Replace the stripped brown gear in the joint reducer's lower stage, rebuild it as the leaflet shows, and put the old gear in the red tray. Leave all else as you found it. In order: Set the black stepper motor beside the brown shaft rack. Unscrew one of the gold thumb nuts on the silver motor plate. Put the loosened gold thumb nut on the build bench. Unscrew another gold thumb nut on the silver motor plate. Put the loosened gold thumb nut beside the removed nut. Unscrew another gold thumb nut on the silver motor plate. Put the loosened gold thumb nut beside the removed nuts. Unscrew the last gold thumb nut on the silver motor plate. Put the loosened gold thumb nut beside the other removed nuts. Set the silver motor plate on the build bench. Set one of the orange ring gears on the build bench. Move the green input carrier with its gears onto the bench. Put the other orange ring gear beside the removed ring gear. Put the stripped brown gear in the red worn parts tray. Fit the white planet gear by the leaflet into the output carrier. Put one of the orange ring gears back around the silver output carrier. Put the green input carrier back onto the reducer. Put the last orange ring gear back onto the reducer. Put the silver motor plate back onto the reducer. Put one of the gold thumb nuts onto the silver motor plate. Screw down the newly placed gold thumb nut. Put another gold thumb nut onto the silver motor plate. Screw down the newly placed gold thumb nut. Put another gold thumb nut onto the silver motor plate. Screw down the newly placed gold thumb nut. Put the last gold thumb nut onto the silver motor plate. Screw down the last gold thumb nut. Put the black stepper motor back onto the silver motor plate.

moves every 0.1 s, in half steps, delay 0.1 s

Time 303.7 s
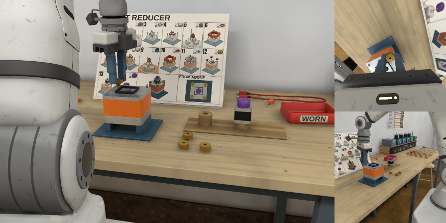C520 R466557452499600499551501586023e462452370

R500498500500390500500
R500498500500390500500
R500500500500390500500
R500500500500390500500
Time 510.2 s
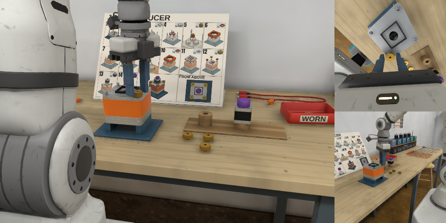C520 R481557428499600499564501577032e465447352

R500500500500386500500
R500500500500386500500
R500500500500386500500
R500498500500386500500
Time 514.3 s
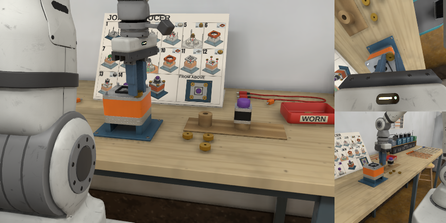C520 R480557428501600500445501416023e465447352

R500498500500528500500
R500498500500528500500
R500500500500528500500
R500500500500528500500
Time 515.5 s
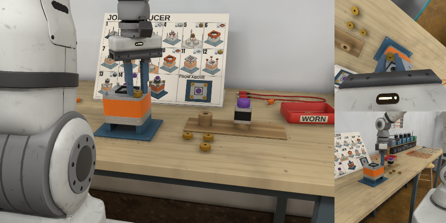C520 R480557428501600500408501462023e465447352

R500500500500522500500
R500500500500514500500
R500500500500510500500
R500500500500510500500
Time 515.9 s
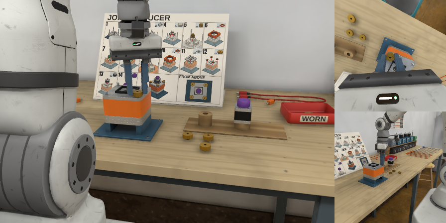C520 R480557428501600500403501476023e465447352

R500500500500510500500
R500500500500510500500
R500500500500510500500
R500500500500510500500
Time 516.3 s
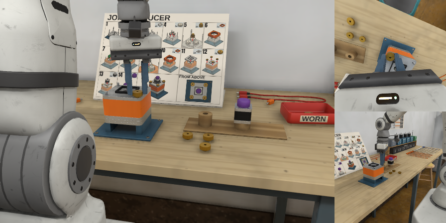C520 R480557428501600500401501483023e465447352

R500500500500510500500
R500500500500512500500
R500500500500512500500
R500500500500510500500
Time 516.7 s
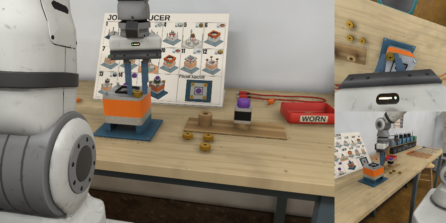C520 R480557428501600499401501489023e465447352

R500500500500510500500
R500500500500498500500
hold
R500500500500496500500
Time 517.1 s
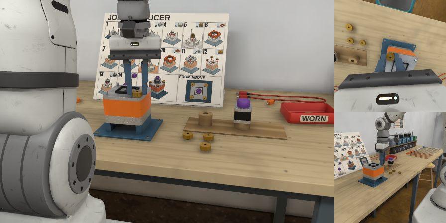C520 R480557428501600499400501493023e465447352

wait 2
R500500500500502500500
R500500500500504500500
R500500498500506500500
R500500498500508500500
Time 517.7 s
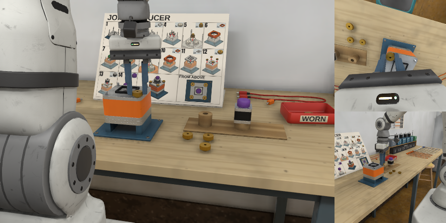C520 R480557428501600499400501493023e465447352

hold
hold
R500500498500502500514
R500500498500502500513
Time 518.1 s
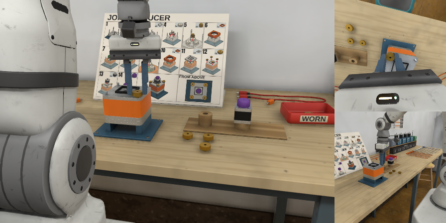C520 R480557428501600500400501495023e465447352

hold
R500498500500500500500
hold
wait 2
R500486502500502500500
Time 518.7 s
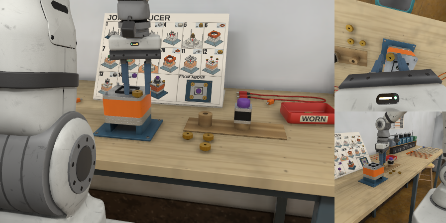C520 R480557428501600499400501496036e465447352

R502472502500504500505
R519464496500506500500
R539468492500508500500
R566482488500512500497
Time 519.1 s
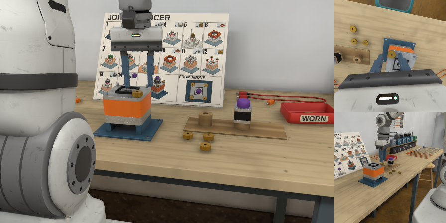C520 R482552428501600499400501499041e465446350

R582496483500514500500
R593508483500514500500
R596510487500512500500
R596510487498512498500
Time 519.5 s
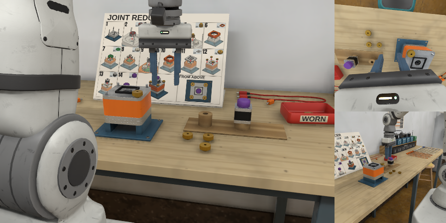C520 R499551425500600500400500508038e468446349

R594512487498514498500
R584528486500514498500
R570548490500512500500
R543574493500510500500
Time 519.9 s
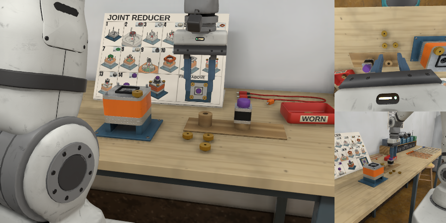C520 R517556422501600499402501517038e474448354

R518588498500508498500
R504586498500506498500
R500572500500504498500
R500554500500504500500
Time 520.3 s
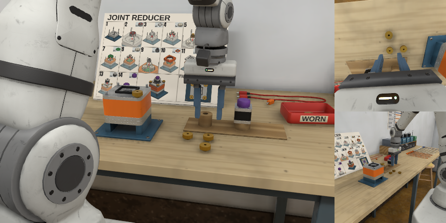C520 R521572422501600499403501523038e482452362

R500538500
R500520500
hold
R500500500
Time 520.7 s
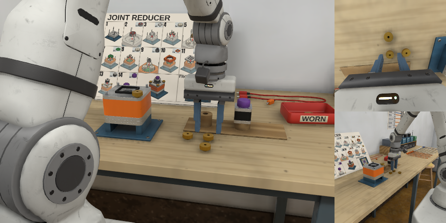C520 R522579422501600499403501524038e485454367

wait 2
R500506500
R502512500
R502516500
R502514500
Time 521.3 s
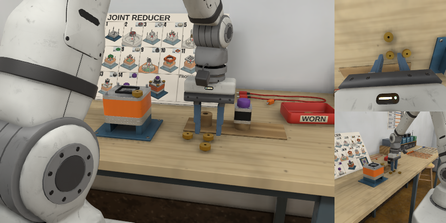C520 R522581422501600499403501524038e485455367

R502514500
R502512500
R500508500
hold
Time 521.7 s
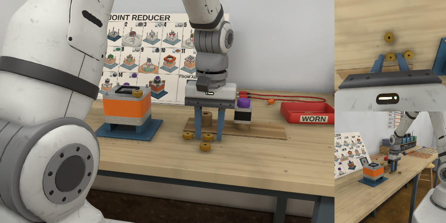C520 R522584422501600499403501524038e487456369

R500500500
hold
R500500500500500500495
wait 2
R500500500500500500495
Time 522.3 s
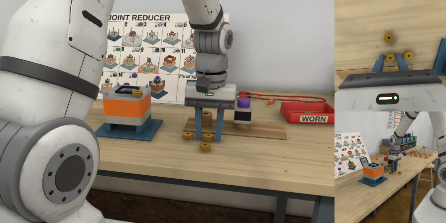C520 R522584422501600499403501524033e487456369

hold
R500500500500500500495
hold
R500500500500500500495
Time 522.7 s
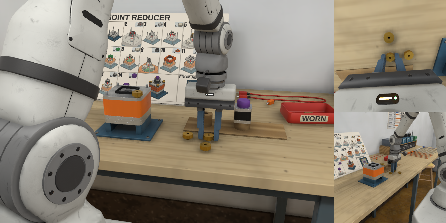C520 R522584422501600499403501524025e487456369

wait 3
R500500500500500500495
hold
hold
R502484500
R502466500500498500500
R502444500500494500500
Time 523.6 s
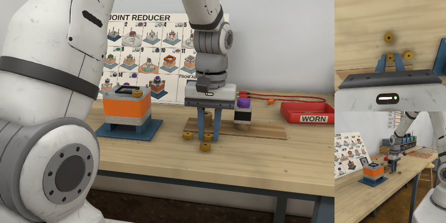C520 R522583422501600499403501524023e487456369

R498430500500490500500
R489428505500480500500
R479434510500468500500
R472450513500460500500
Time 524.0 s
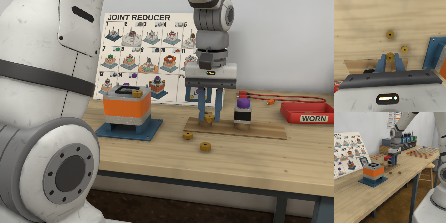C520 R522570422501600499401501516023e482452362

R472466515500458500500
R472476515500458500500
R472480515500458500500
R470482515500460500500
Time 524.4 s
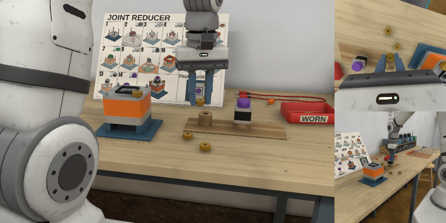C520 R516562425501600500401501487023e477450359

R472482515500460500500
R474482515500458500500
R474482513500458502500
R472482513500460502500
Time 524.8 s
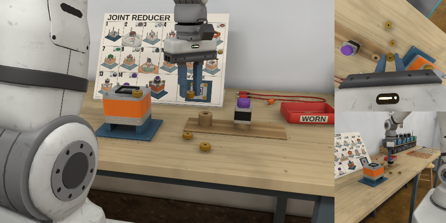C520 R510559428502600500409501459023e474449358

R474484515500460500500
R472484515500458500500
R472484515500458500500
R472482517500458500500
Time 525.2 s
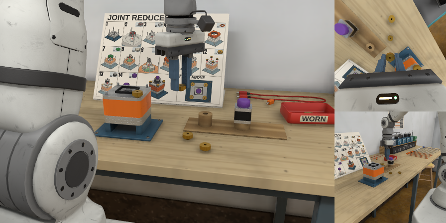C520 R505555431501600500425501434023e472449358

R472482515500460500500
R472482517500460500500
R472482517500460500500
R472484515500458500500
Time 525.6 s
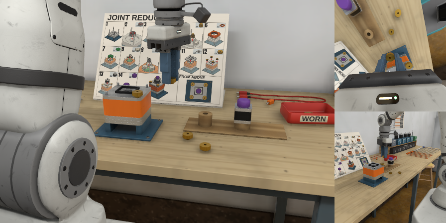C520 R499552434501600500447501415023e470448357

R472488513500458502500
R472492515502458502500
R472494515502460500500
R470496515500460500500
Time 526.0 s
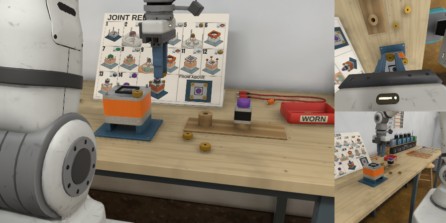C520 R493549437501600501474501403023e469448358

R470498515500458500500
R470502517500458500500
R468502516500458500500
R468502514500460500500
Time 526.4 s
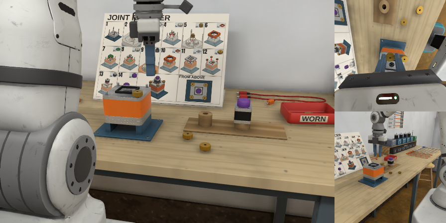C520 R487549440501600501504501400023e467449359

R468502514500460500500
R470502515500460500500
R470500515500458500500
R472500515500458502500
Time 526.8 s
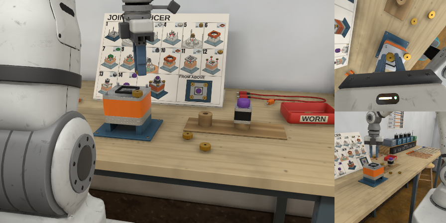C520 R481549443501600501532501405023e466449361

R472500517502458502500
R472500517502460500500
R470500517500460500500
R470502517500458500500
